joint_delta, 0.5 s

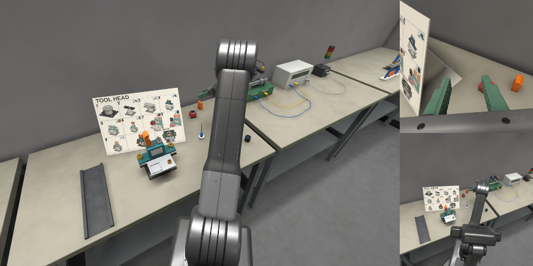R joints 2 55 51 60 68 85, 762 118 231, 27 79 -55, 95 -32 -1, 44. Torso joints 539. Base. Camera -85 11 736, 72 10 -68, 14 -99 0

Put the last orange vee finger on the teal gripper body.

R484619430566303533500 B500500500
